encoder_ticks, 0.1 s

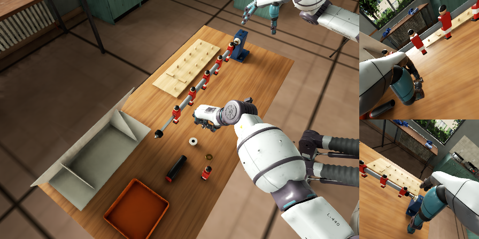R joints 112 33 -48 120 56 -115 63, 690 -76 1063, 0 0 -100, 100 0 0, 119, tips 21 -14 152, 30 130 154, 6 130 155. L joints -15 98 46 123 63 -55 50, 664 413 855, 1 1 -100, -100 -1 -1, 4, tips 24 -40 133, 27 -74 135, 9 -55 79. Torso joints 289. Camera 502 851 1619, 30 -45 -84, -82 -57 1
3326,2420,1507,3409,2688,736,2768,119,21,-14,152,30,130,154,6,130,155,1873,3163,2566,3450,2763,1418,2616,4,24,-40,133,27,-74,135,9,-55,79,289

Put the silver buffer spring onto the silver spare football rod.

3326,2419,1506,3409,2687,736,2768,119,21,-14,152,30,130,154,6,130,155,1933,3083,2585,3437,2831,1361,2489,0,25,-46,131,28,-67,132,9,-56,79,289
